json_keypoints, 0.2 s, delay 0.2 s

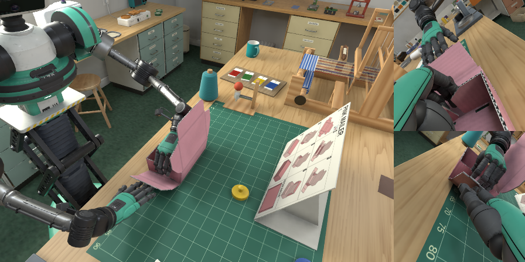R 549 -134 901, -2 25 -97, -10 96 25, 28, tips 56 104 74, 27 143 97, 5 149 107, -18 145 98, -40 123 85. L 526 67 912, 4 -29 -95, -13 95 -30, 66, tips 15 15 122, 22 -65 125, 4 -68 125, -12 -67 121, -27 -88 109. Base. Camera 949 -414 1615, -39 66 -64, 85 53 3
{"right": {"points": [551.0, -164.5, 1017.1, 550.9, -157.3, 895.0, 546.3, -111.4, 907.0], "thumb": [55.6, 103.5, 74.5], "index": [26.9, 143.0, 97.2], "middle": [4.9, 149.5, 106.9], "ring": [-17.6, 144.7, 97.5], "little": [-39.9, 122.7, 84.7]}, "left": {"points": [521.3, 102.6, 1026.4, 520.6, 108.0, 899.1, 531.4, 26.6, 924.7], "thumb": [15.0, 14.7, 121.5], "index": [21.5, -64.9, 125.0], "middle": [3.7, -67.7, 124.9], "ring": [-12.4, -66.5, 120.9], "little": [-27.1, -88.5, 109.4]}, "base": [0.0, 0.0, 0.000]}

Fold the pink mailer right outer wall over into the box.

{"right": {"points": [550.8, -150.2, 1032.2, 549.7, -141.2, 910.1, 545.2, -94.7, 923.2], "thumb": [56.5, 103.9, 74.6], "index": [27.0, 143.0, 97.3], "middle": [3.8, 154.4, 99.5], "ring": [-17.6, 145.0, 97.7]}, "left": {"points": [520.6, 105.3, 1018.4, 519.9, 107.0, 891.2, 530.5, 27.7, 918.1], "thumb": [15.0, 13.2, 122.0], "index": [20.3, -65.7, 125.3], "middle": [3.7, -68.3, 124.9], "ring": [-12.4, -66.8, 121.9], "little": [-27.4, -88.6, 109.2]}}
